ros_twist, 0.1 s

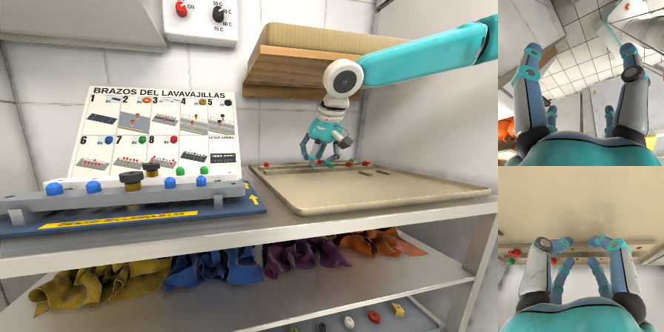R 441 -485 55, 37 -25 -89, 90 33 29, 35, tips 0 -24 123, 24 0 123, 0 24 123, -24 0 123. L 295 340 126, -1 0 -100, 0 -100 0, 126, tips 0 73 123, 73 0 123, 0 -73 123, -73 0 123. Base. Head -34 12. Camera 154 -53 135, 81 -55 -20, -56 -83 0

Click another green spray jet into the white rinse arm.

right_twist: {linear: {x: -0.005, y: -0.018, z: -0.010}, angular: {x: 0.00, y: 0.00, z: 0.00}}
right_gripper: {position: 0.035}
right_thumb: {thumb_x: 0.000, thumb_y: 0.000, thumb_z: 0.000}
right_index: {index_x: 0.000, index_y: 0.000, index_z: 0.000}
right_middle: {middle_x: 0.000, middle_y: 0.000, middle_z: 0.000}
right_ring: {ring_x: 0.000, ring_y: 0.000, ring_z: 0.000}
left_twist: {linear: {x: 0.000, y: 0.000, z: 0.000}, angular: {x: 0.00, y: 0.00, z: 0.00}}
left_gripper: {position: 0.126}
left_thumb: {thumb_x: 0.000, thumb_y: 0.000, thumb_z: 0.000}
left_index: {index_x: 0.000, index_y: 0.000, index_z: 0.000}
left_middle: {middle_x: 0.000, middle_y: 0.000, middle_z: 0.000}
left_ring: {ring_x: 0.000, ring_y: 0.000, ring_z: 0.000}
cmd_vel: {linear: {x: 0.000, y: 0.000}, angular: {z: 0.00}}
head: {pan: 0.00, tilt: 0.00}
